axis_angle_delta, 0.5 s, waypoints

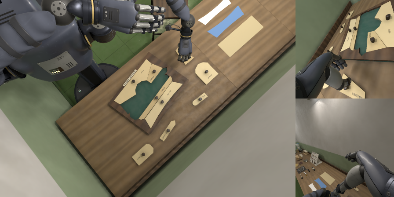R 209 352 700, -25 73 -64, 79 54 30, 96, tips 15 -12 123, 21 106 124, 4 106 125, -13 107 122, -28 104 102. L 194 591 85, 0 -1 -100, -92 40 0, 36, tips 15 -22 124, 21 -73 125, 4 -72 125, -12 -73 122, -28 -75 109. Camera 524 212 1181, -15 8 -99, 43 91 1

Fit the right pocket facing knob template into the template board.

right position: 0.1 0.0 0.0; rotation: -0.13 0.35 -0.93 0.1; thumb: 0.0 0.0 0.0
left position: -0.1 5.0 -0.4; rotation: 0.03 0.00 1.00 23.6; gripper: 3.7; thumb: 0.0 0.1 0.0; index: 0.0 0.0 0.0; middle: 0.0 -0.1 0.0; ring: 0.0 0.1 0.0; little: 0.0 -0.1 0.0
